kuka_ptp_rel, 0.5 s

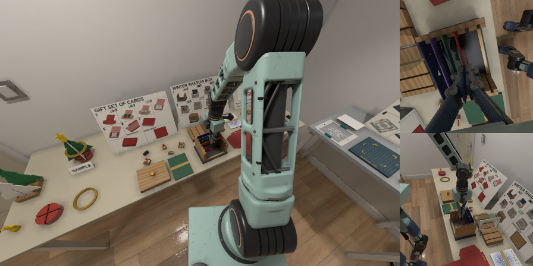R joints -3 29 3 116 -2 34 75, 461 40 126, 0 0 -100, -92 -38 0, 1. Torso joints 404. Base. Camera -3 131 737, 65 -3 -76, -5 -100 0

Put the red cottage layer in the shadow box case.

PTP_REL {A1 0.14, A2 -1.60, A3 0.08, A4 -0.23, A5 0.23, A6 1.94, A7 -0.25}
GRIP(15.7)
